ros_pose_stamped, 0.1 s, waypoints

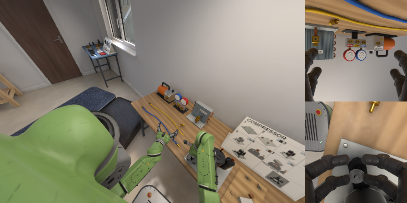R 467 -12 42, 0 2 -100, 100 9 0, 16, tips 18 -17 131, 18 16 130, -18 19 132, -18 -18 131. L 503 215 123, 93 17 -31, -18 98 -1, 126, tips 18 71 147, 18 -71 147, -18 -71 147, -18 71 146. Base. Camera 97 51 821, 57 44 -69, 61 -79 0
right_pose: {position: {x: 0.4675, y: -0.0119, z: 0.0418}, orientation: {x: -0.674, y: -0.739, z: -0.007, w: 0.009}}
right_gripper: {position: 0.0163}
right_thumb: {thumb_x: 0.0184, thumb_y: -0.0165, thumb_z: 0.1308}
right_index: {index_x: 0.0184, index_y: 0.0158, index_z: 0.1304}
right_middle: {middle_x: -0.0184, middle_y: 0.0185, middle_z: 0.1315}
right_ring: {ring_x: -0.0184, ring_y: -0.0177, ring_z: 0.1310}
left_pose: {position: {x: 0.5030, y: 0.2153, z: 0.1228}, orientation: {x: -0.077, y: 0.806, z: 0.050, w: 0.584}}
left_gripper: {position: 0.1255}
left_thumb: {thumb_x: 0.0180, thumb_y: 0.0708, thumb_z: 0.1468}
left_index: {index_x: 0.0184, index_y: -0.0707, index_z: 0.1468}
left_middle: {middle_x: -0.0184, middle_y: -0.0706, middle_z: 0.1470}
left_ring: {ring_x: -0.0184, ring_y: 0.0708, ring_z: 0.1464}
base: {forward: 0.0000, left: 0.0000, turn_left: 0.000}

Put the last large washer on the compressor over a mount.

right_pose: {position: {x: 0.4676, y: -0.0122, z: 0.0384}, orientation: {x: -0.674, y: -0.739, z: -0.007, w: 0.009}}
right_gripper: {position: 0.0160}
right_index: {index_x: 0.0184, index_y: 0.0159, index_z: 0.1311}
right_middle: {middle_x: -0.0184, middle_y: -0.0011, middle_z: 0.1200}
right_ring: {ring_x: -0.0184, ring_y: -0.0012, ring_z: 0.1220}
left_pose: {position: {x: 0.5035, y: 0.2154, z: 0.1225}, orientation: {x: -0.077, y: 0.806, z: 0.050, w: 0.584}}
left_gripper: {position: 0.1254}
left_thumb: {thumb_x: 0.0189, thumb_y: 0.0717, thumb_z: 0.1467}
left_index: {index_x: 0.0184, index_y: -0.0707, index_z: 0.1469}
left_ring: {ring_x: -0.0184, ring_y: 0.0719, ring_z: 0.1464}
base: {forward: 0.0000, left: 0.0001, turn_left: 0.001}
